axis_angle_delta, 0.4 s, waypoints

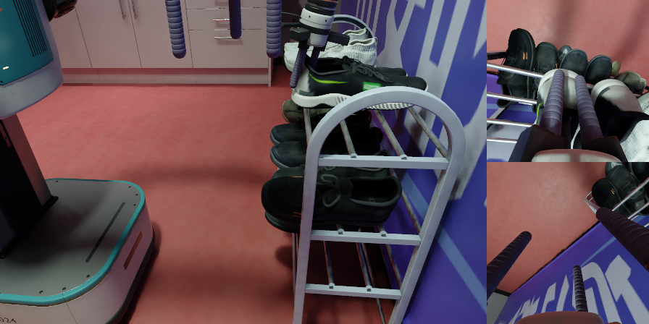R 620 -240 853, 0 0 -100, 0 100 0, 116. L 726 87 684, -23 1 -97, -45 88 12, 22. Camera 689 -682 955, -11 83 -54, 99 11 -3

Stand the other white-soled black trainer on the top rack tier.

right position: 0.0 0.0 0.0; rotation: -0.35 -0.94 0.05 0.1
left position: 0.1 -0.2 -0.6; rotation: -0.02 -1.00 -0.01 0.7; gripper: 0.0
